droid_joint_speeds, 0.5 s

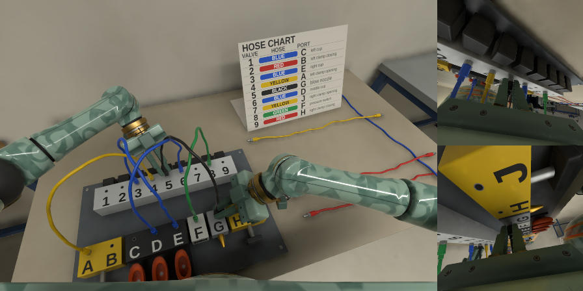R joints 45 40 -78 117 89 -56 -23, 290 -2 67, -14 71 -69, -98 -19 0, 11. L joints 55 33 -62 72 143 -120 -64, 405 155 80, -54 -48 -69, 66 -75 0, 11. Torso joints 413. Base. Head 0 53. Camera 115 0 582, 60 0 -80, 0 -100 0

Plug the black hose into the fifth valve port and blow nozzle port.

[-0.01, -0.01, 0.00, -0.02, 0.00, 0.01, -0.02, 1.00, -0.01, -0.02, 0.00, -0.04, -0.02, 0.00, -0.03, 1.00, 0.000, 0.000, 0.000, 0.000, 0.00, 0.00]
